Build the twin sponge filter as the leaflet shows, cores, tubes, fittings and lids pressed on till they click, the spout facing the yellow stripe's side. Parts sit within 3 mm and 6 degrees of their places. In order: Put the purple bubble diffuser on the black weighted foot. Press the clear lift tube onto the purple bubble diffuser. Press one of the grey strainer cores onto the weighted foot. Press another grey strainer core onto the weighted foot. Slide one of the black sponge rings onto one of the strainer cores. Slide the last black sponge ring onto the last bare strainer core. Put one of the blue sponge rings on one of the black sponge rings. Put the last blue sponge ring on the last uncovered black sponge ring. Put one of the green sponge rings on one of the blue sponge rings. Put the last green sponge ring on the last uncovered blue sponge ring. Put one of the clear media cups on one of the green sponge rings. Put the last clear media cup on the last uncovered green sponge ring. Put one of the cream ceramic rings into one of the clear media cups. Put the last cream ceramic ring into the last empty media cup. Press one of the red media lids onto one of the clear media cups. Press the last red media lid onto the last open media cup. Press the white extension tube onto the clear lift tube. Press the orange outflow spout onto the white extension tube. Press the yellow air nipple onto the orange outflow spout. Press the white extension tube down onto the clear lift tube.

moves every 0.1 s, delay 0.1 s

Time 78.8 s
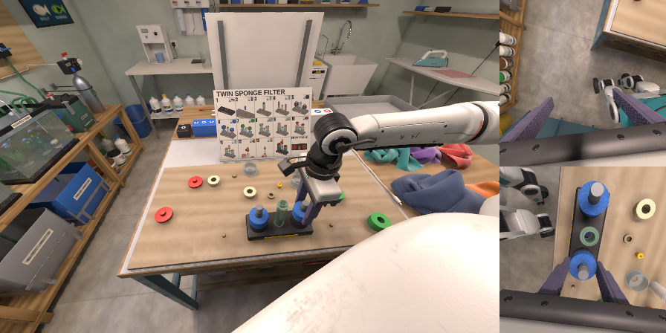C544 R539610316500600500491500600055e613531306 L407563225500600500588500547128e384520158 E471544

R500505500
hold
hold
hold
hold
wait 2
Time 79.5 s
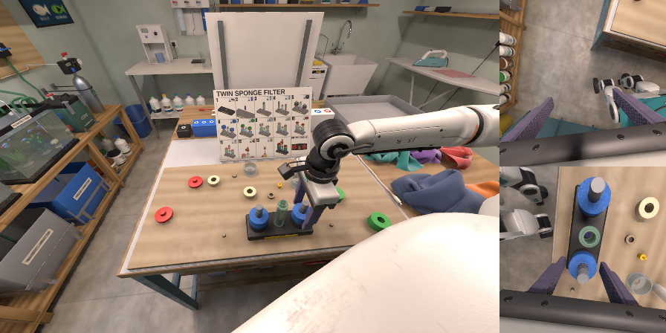C544 R539613316500600500491500600074e613532306 L407563225500600500588500547128e384520158 E471544

R500486500
R502472501
R513473509
R525483517
R534498524
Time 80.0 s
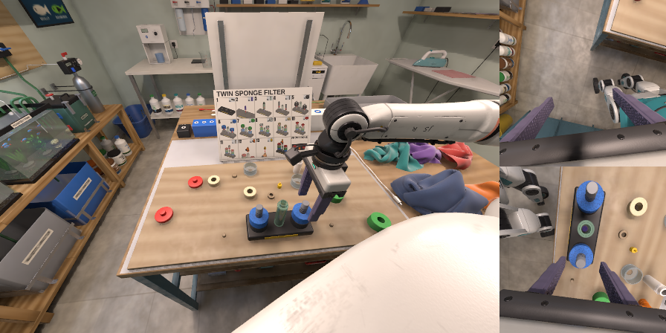C544 R541604318499600500491500600074e616532303 L407563226500600500588500547128e384520158 E471544

R539511527
R541516528
R541517528
R541518528
R539517527e505508487
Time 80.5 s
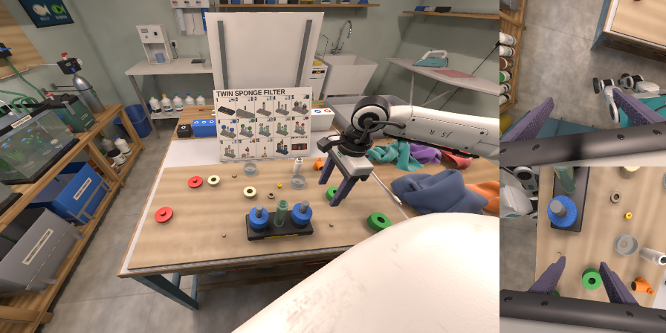C544 R565609333499600499491501600074e625539289 L407563226500600500588500547128e384520158 E471544

R532513522
R523509517
R512505508
R503502502
R500500500
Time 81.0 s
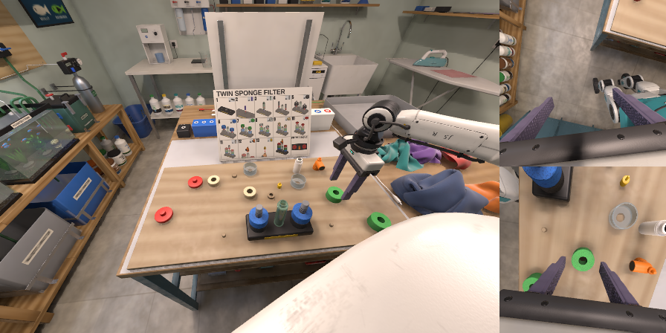C544 R578615342499600499491500600074e626541285 L407563226500600500588500547128e384520158 E471544

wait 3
R499500500
hold
R499500500
hold
hold
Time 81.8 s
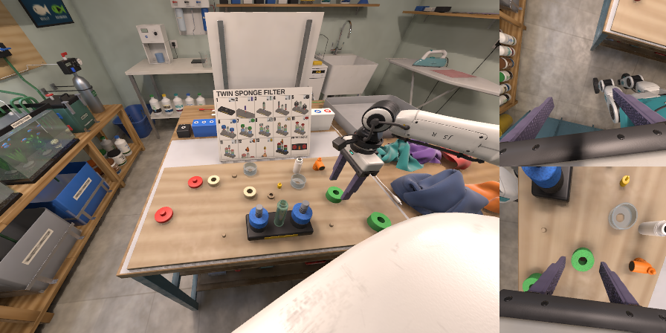C544 R577615342500600500491500600074e626541285 L407563225500600500588500547128e384519158 E471544

hold
R500511500
R500522500
R501524500
R501519500501500500460
R500511501501500500460
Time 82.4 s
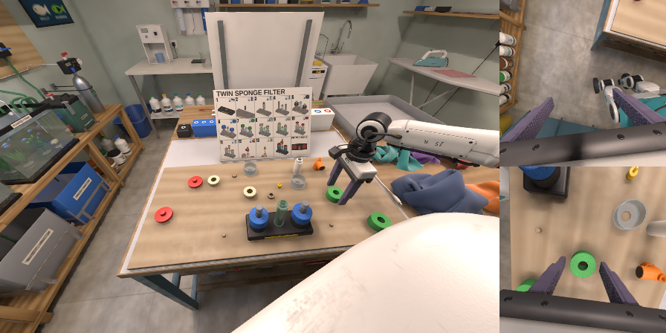C544 R577623342500600500491500600074e626540287 L407563225500600500588500547128e384519158 E471544

R499504500500500500460
R500501500
R500500500500500500460
R500500500500500500490
R500500500500500500490
R500500500500500500490
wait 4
R499485499
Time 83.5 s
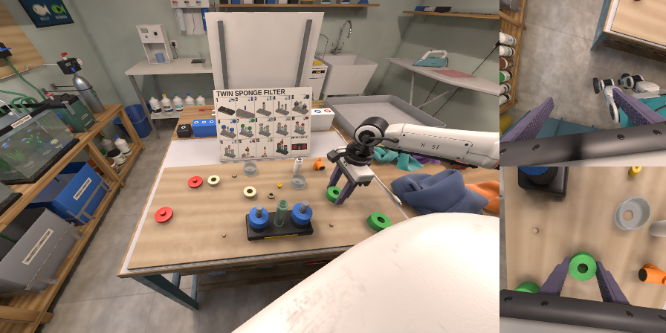C544 R577625342500600500491500600055e626540287 L407563225500600500588500547128e384519158 E471544

R495471498
R481466492
R468466487
R462468484
R460470483
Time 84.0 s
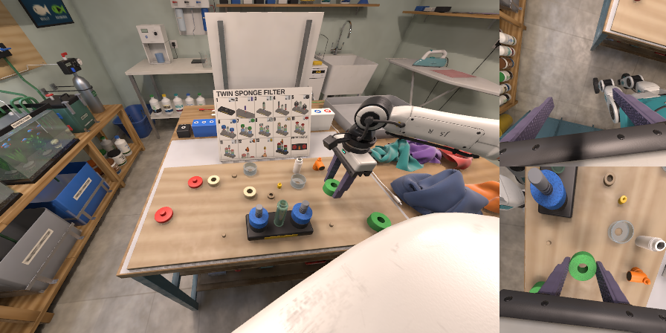C544 R567609338500600501491499600055e625539288 L407563225500600500588500547128e384519158 E471544

R459471483
R459471482
R458472482e478480527
R456475482e474475529
R455481481e470475529
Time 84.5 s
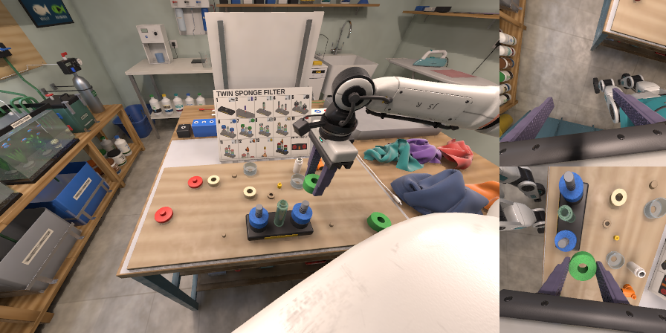C544 R544593328500600501491499600055e616531302 L407563225500600500588500547128e384519158 E471544

R453488480e464475529
R451492480e460476528
R450494480e457476525
R451497480
R454500481
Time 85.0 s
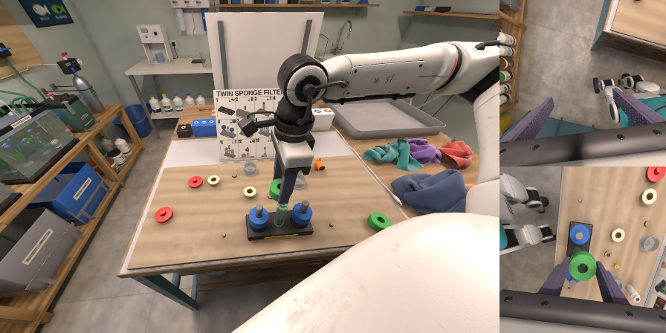C544 R518587317501600500491500600055e595517318 L407563225500600500588500547128e384519158 E471544

R470511488
R487520495
R497515499
hold
hold
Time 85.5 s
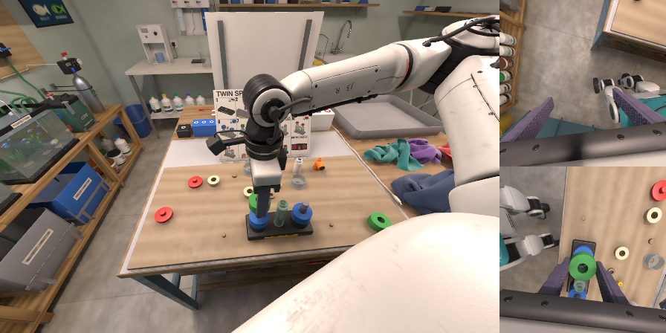C544 R507593313500600500491500600055e580515325 L407563225500600500588500547128e384519158 E471544

hold
R500503501
R500506501
R500508501
R500509500
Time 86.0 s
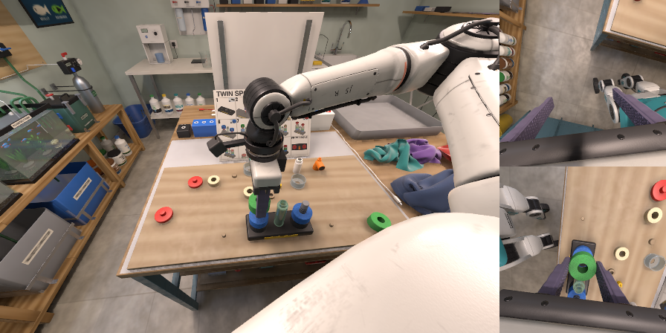C544 R507594313500600500491500600055e580515325 L407563225500600500588500547128e384520158 E471544

R500513500
R500517500
R500520500
R500519500500500500519e496504502
R500512500e498502501
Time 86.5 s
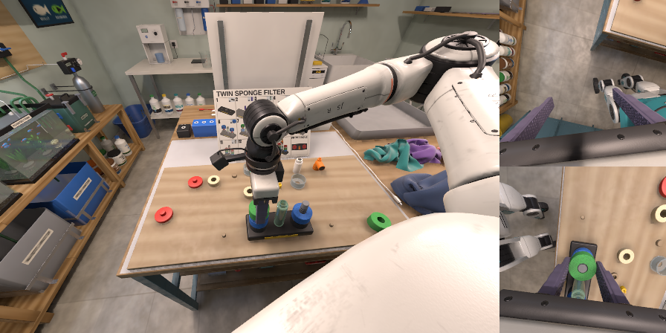C544 R507603313500600500491500600055e579519326 L407563225500600500588500547128e384519158 E471544

R500504500
R500501500
hold
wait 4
R500485500
R503472500
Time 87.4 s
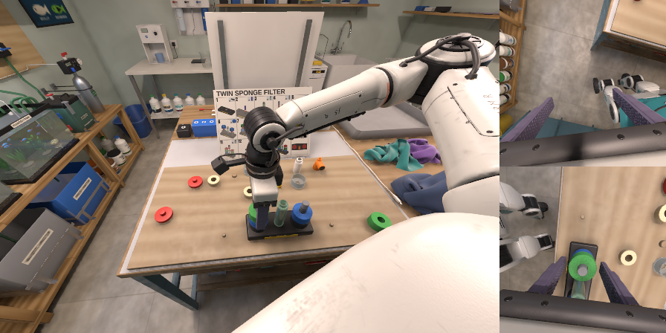C544 R507605313500600500491500600074e578520326 L407563225500600500588500547128e384519158 E471544

R517473500
R533483501
R545497502
R550508501
R552512501
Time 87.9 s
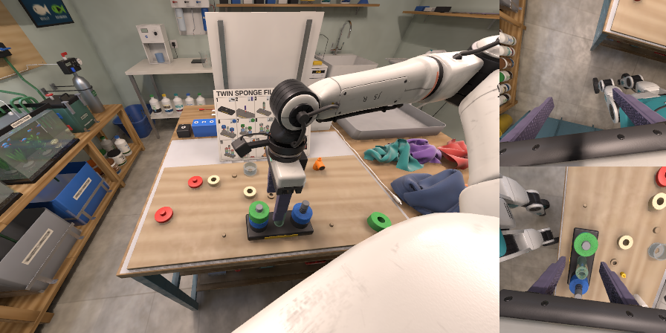C544 R520595313499600500491500600074e594520319 L407563225500600500588500547128e384519158 E471544

R552512501
R552512501
R552513502
R553513502
R553513502e526533442
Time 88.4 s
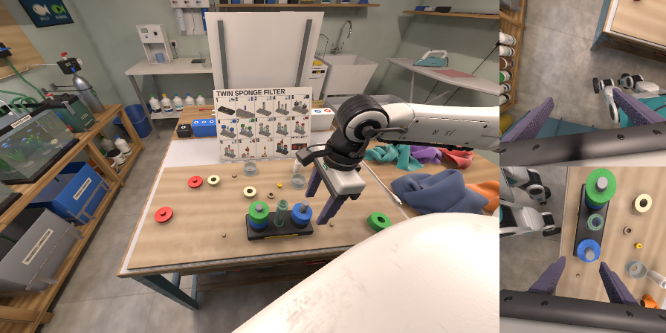C544 R545601314499600500491500600074e621536295 L407563226500600500588500547128e384519158 E471544

R553512502e519530442
R552512502e512524445
R553513502e508517448
R553513502e503513454
R553512502e500510460
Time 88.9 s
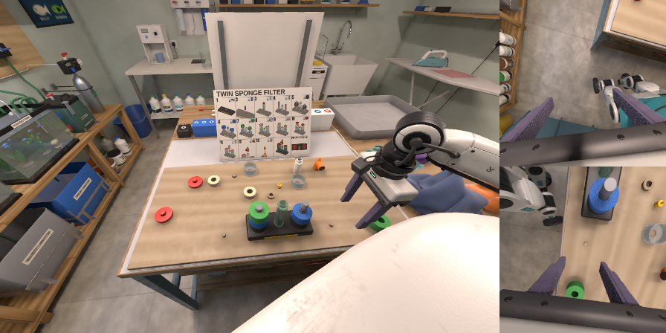C544 R577609315499600500491500600074e631551263 L407563226500600500588500547128e384520158 E471544

R551511503e499506467
R542510502e498503477
R531507501
R517504501
hold
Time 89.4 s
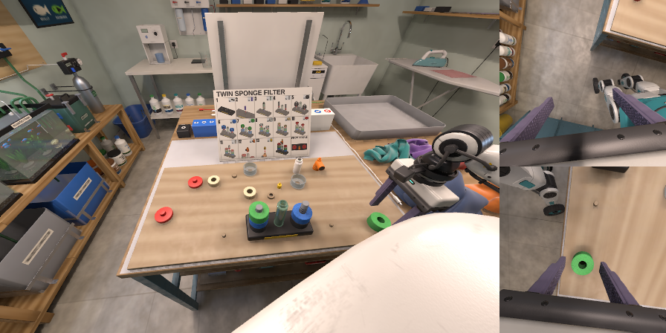C544 R601614315499600500491500600074e630555246 L407563225500600500588500547128e384520158 E471544

hold
hold
R500511501
R500522502
R500523501e499504500
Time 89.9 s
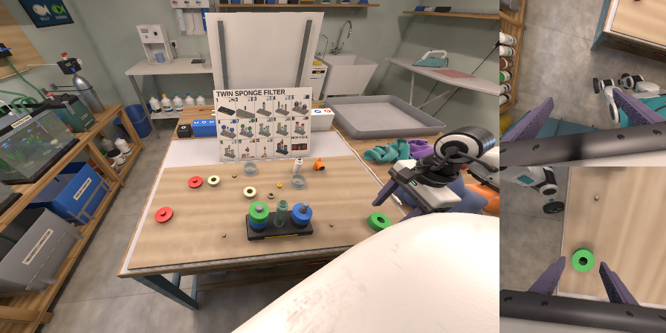C544 R602615315500600500491500600074e631554246 L407563226500600500588500547128e384520158 E471544

R500519500500500500460
R500511500501500500460
R500504500501500500460
R500501500500500500460
R500500500500500500460
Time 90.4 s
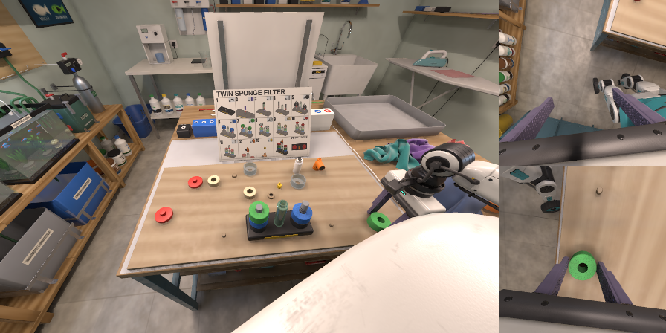C544 R602625316500600500491500600053e630555246 L407563226500600500588500547128e384520158 E471544

R500500500500500500490
R500500500500500500490
R500500500500500500490
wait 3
R499486500
R495473500e501498502
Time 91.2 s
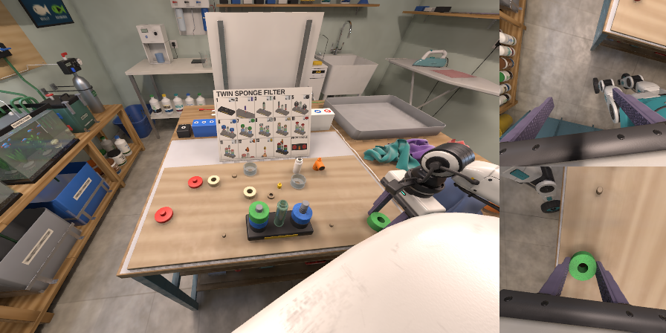C544 R602624315500600500491500600053e630555246 L407563225500600500588500547128e384520158 E471544

R480470500e501499513
R466472500
R459474500e504485530
R455477500
R454479500
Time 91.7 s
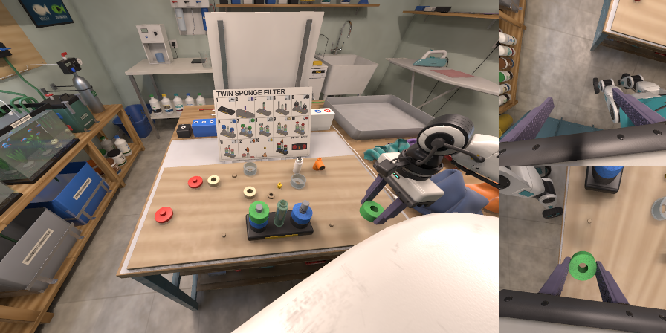C544 R587608316501600501491500600053e632551254 L407563225500600500588500547128e384519158 E471544

R455479500
R455478500
R454478500
R454479500
R454480500
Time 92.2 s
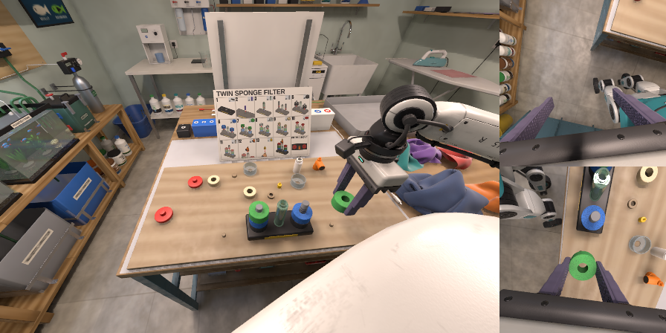C544 R561596316501600500491500600053e628542280 L407563225500600500588500547128e384519158 E471544

R454482500
R455487500
R467499500e477481528
R481510500e488491514
R492509500
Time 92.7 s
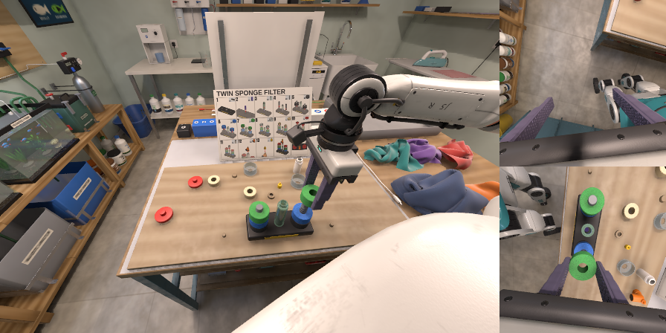C544 R541591316501600500491500600053e614530304 L407563225500600500588500547128e384519158 E471544

hold
hold
hold
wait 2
R501500501
hold
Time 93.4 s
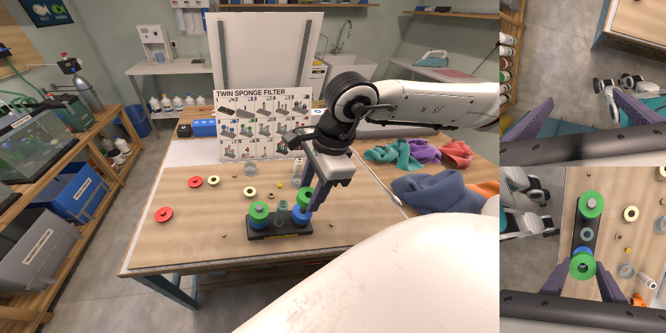C544 R539593316500600500491500600053e613529306 L407563225500600500588500547128e384520158 E471544

hold
hold
R500503500
R500506500
R500508499
R500509500
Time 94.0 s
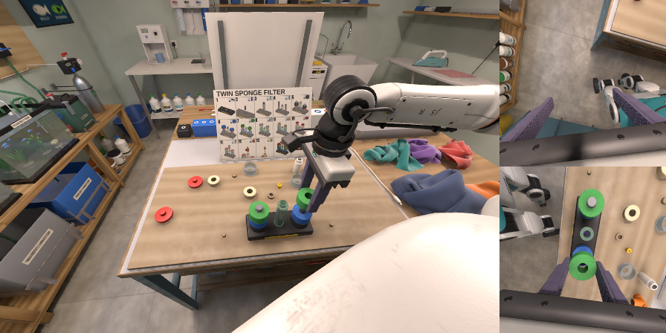C544 R539594316500600500491500600053e613530306 L407563225500600500588500547128e384520158 E471544

R500513500
R500517500
R500519500
R500519500500500500521
R500512500
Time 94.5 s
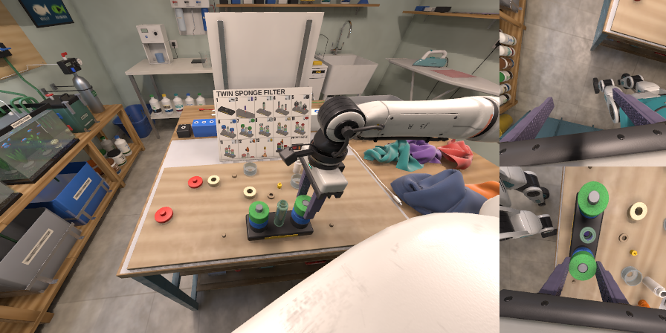C544 R539603316500600500491500600053e613532306 L407563225500600500588500547128e384520158 E471544

R500505501
hold
hold
hold
hold
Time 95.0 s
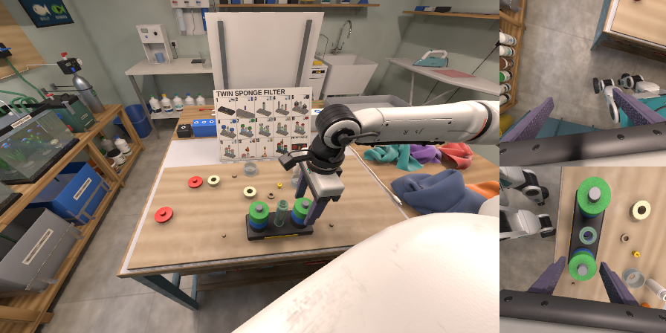C544 R539606316500600500491500600074e613532306 L407563226500600500588500547128e384520158 E471544

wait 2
R500487500
R500473501
R501465507500497500500
R503466516500495500500
R506484529499492500500
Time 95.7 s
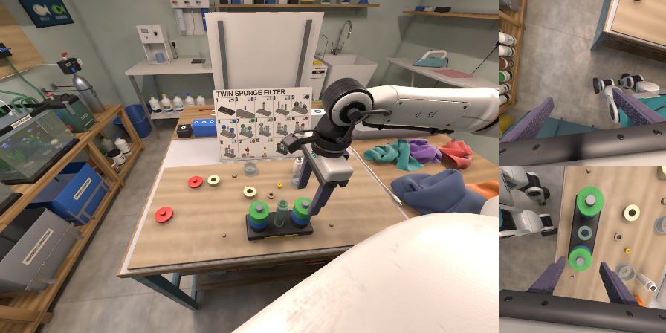C544 R539594318500600501488499599074e613531306 L407563226500600500588500547128e384520158 E471544

R509504541499490500500
R510515546500490500500
R509518546501490500500e493497506
R508520545501490499500e493497508
R509522544501490499500
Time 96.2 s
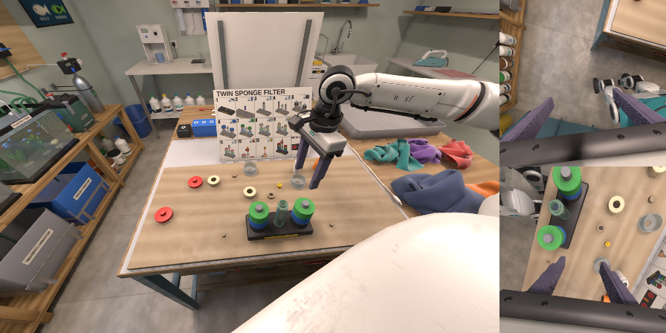C544 R544596338500600499472501596074e612530307 L407563225500600500588500547128e384520158 E471544

R508528539501491500500
R507530534501492500500
R504529520501495500500
R501525507
R501515500
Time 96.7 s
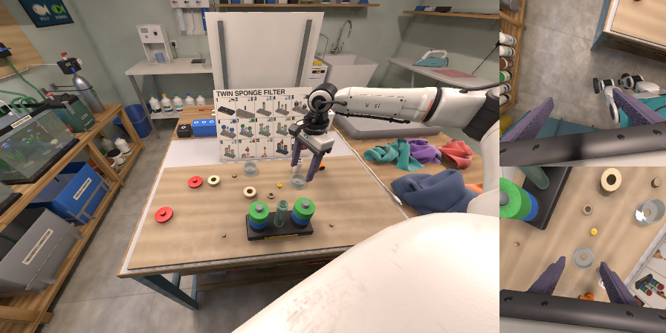C544 R547612357500600499458501591074e606532313 L407563225500600500588500547128e384520158 E471544

hold
hold
hold
R500512502
R500523503
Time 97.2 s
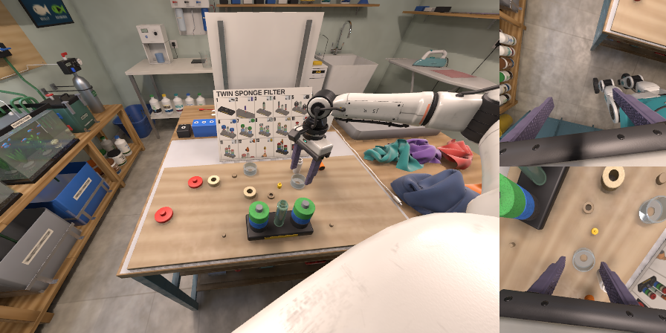C544 R547615357500600500458500591074e606533313 L407563226500600500588500547128e384520158 E471544

R500525502
R500520501501499500460
R500512500501499500460
R500504500500500500460
R500501500500500500460
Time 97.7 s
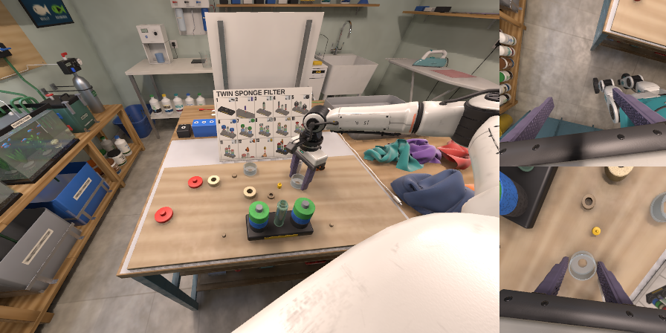C544 R548625358500600500457500590055e604535314 L407563225500600500588500547128e384520158 E471544

R500500500500500500490
R500500500500500500490
R500500500500500500490
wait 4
R500488500
R500474499500501500500
R499464494500503500500e506489494
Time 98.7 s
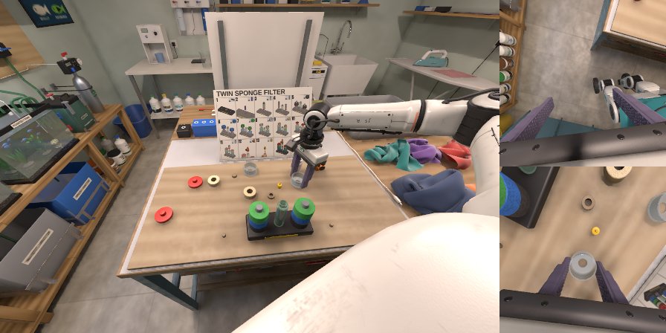C544 R548621358500600500457500590054e605535314 L407563225500600500588500547128e384520158 E471544

R497460487500506500500
R495464475500508500500
R494471465499509500500
R493474461499509500500
R492475460499509500500
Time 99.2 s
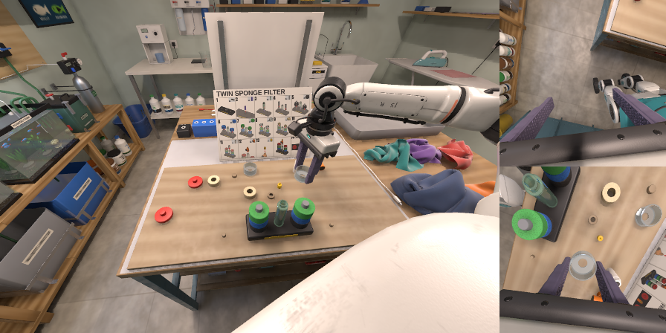C544 R545602346500600501470499595054e610531309 L407563225500600500588500547128e384519158 E471544

R492475460499509500500
R491477459499509500500
R491482457499509500500
R492489458498508500500
R494501469498506500500
